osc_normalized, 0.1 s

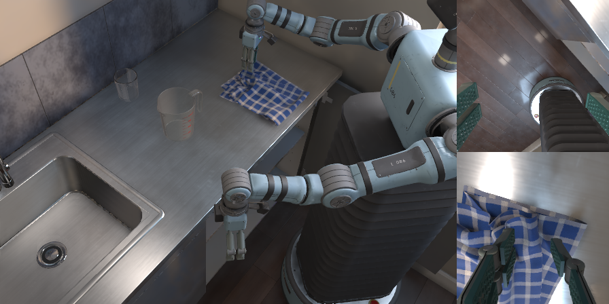R 387 -502 979, 0 0 -100, -55 -84 0, 45. L 552 212 1014, 0 0 -100, 0 -100 0, 120. Camera 675 782 2090, -11 -61 -78, -99 13 4

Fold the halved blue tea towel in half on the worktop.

[0.003, 0.000, -0.031, -0.011, 0.007, 0.015, 0.32, 0.000, 0.000, 0.000, 0.000, 0.000, 0.000, -1.00]
